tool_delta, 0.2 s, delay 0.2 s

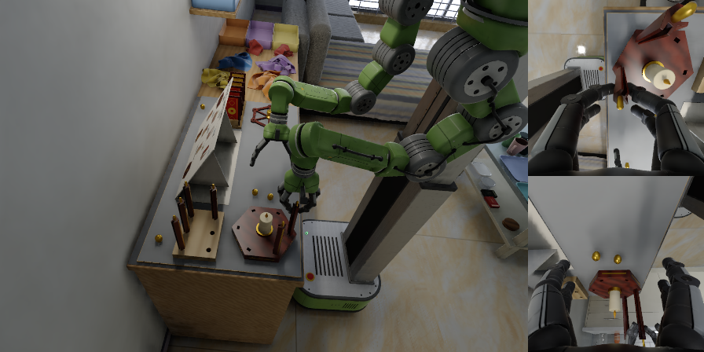R 92 719 720, -3 90 -43, 100 0 -7, 126, tips 19 -74 147, 18 74 147, -18 74 147, -18 -74 147. L 155 674 508, 7 100 0, -100 7 7, 10, tips 18 18 148, 18 -8 144, -18 -31 146, -18 31 147. Base. Camera 1645, 6 74 67, 100 -8 0

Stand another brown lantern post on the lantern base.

R500499500500500500500i500500500m500500500r500499500 L500502501500500500527t500517498i500490498m500500500r500500500 B500500500
